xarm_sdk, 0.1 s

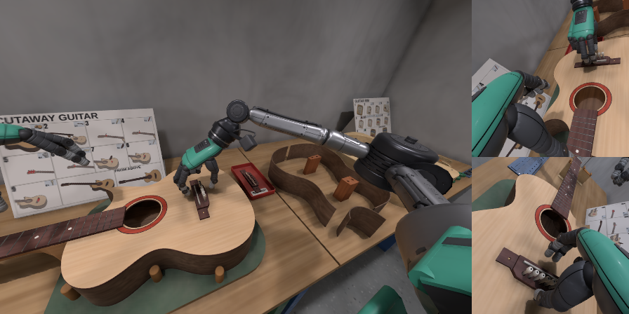R 464 -113 1004, 1 1 -100, 10 100 1, 51, tips 15 13 124, 24 79 125, 7 80 126, -10 40 66, -21 39 59. L 483 154 1102, -6 -27 -96, -53 82 -20, 96, tips 15 12 123, 21 -106 124, 4 -106 125, -13 -107 122, -28 -104 102. Base. Camera 143 -42 1307, 74 -41 -53, -45 -89 6
right.set_servo_cartesian([464.0, -112.7, 1004.0, 179.2, 0.7, 174.4])
right.set_gripper_position(454)
right.move_thumb(15.1, 13.2, 124.4)
right.move_index(24.0, 79.3, 125.3)
right.move_middle(6.8, 79.7, 125.7)
right.move_ring(-9.6, 39.7, 65.7)
right.move_little(-21.2, 39.3, 59.4)
left.set_servo_cartesian([482.6, 154.2, 1101.8, -168.1, -11.2, -149.5])
left.set_gripper_position(850)
left.move_thumb(15.0, 12.0, 123.1)
left.move_index(21.1, -105.7, 124.2)
left.move_middle(4.0, -106.2, 125.3)
left.move_ring(-12.5, -106.9, 121.5)
left.move_little(-28.1, -104.4, 102.2)
base.move(0.0, 0.0, 0.0)

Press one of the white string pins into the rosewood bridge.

right.set_servo_cartesian([461.9, -113.7, 1014.3, 176.1, 0.5, 175.1])
right.set_gripper_position(445)
right.move_thumb(15.0, 14.0, 124.4)
right.move_index(23.9, 79.4, 125.2)
right.move_middle(6.8, 79.9, 125.6)
right.move_ring(-9.6, 39.7, 65.8)
right.move_little(-21.0, 39.4, 59.5)
left.set_servo_cartesian([482.7, 154.1, 1101.7, -168.1, -11.2, -149.5])
base.move(0.1, 0.0, 0.0)
